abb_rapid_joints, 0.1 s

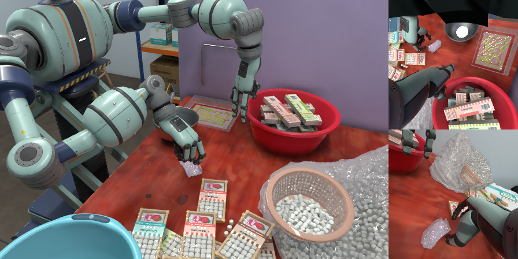R joints 60 37 -63 115 32 -102 78, 550 -155 49, 1 -1 -100, 95 -30 1, 14, tips 15 21 124, 21 70 116, 6 30 85, -10 32 70. L joints 102 -2 -96 40 91 -91 -87, 691 62 185, 49 56 -67, 37 56 74, 0, tips 55 -103 75, 27 -144 97, 5 -41 64, -18 -145 97. Torso joints 229. Camera 816 -736 575, -32 77 -55, 92 39 0
T_ROB_R: MoveAbsJ [59.9,36.6,-62.5,115.4,31.9,-101.9,77.7], vmax, fine, tool0;
T_ROB_R: g_MoveTo 14.0;
T_ROB_R: Set_thumb [14.9,21.2,124.5];
T_ROB_R: Set_index [20.9,70.1,116.5];
T_ROB_R: Set_middle [5.7,30.5,85.0];
T_ROB_R: Set_ring [-9.6,31.9,69.5];
T_ROB_L: MoveAbsJ [102.1,-1.7,-96.4,40.0,91.3,-91.3,-86.7], vmax, fine, tool0;
T_ROB_L: g_MoveTo 0.0;
T_ROB_L: Set_thumb [54.8,-103.1,75.5];
T_ROB_L: Set_index [26.9,-143.7,96.9];
T_ROB_L: Set_middle [5.0,-40.6,64.3];
T_ROB_L: Set_ring [-17.8,-144.8,97.5];
Set_torso [229.0];

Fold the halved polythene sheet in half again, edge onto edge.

T_ROB_R: MoveAbsJ [59.7,35.5,-62.5,115.2,30.7,-104.1,80.3], vmax, fine, tool0;
T_ROB_R: g_MoveTo 16.4;
T_ROB_R: Set_thumb [14.3,20.5,125.0];
T_ROB_R: Set_index [21.0,74.2,119.5];
T_ROB_R: Set_middle [5.7,31.5,80.0];
T_ROB_R: Set_ring [-9.7,31.8,69.4];
T_ROB_L: Set_index [27.2,-143.5,97.1];
T_ROB_L: Set_ring [-17.5,-144.3,97.1];
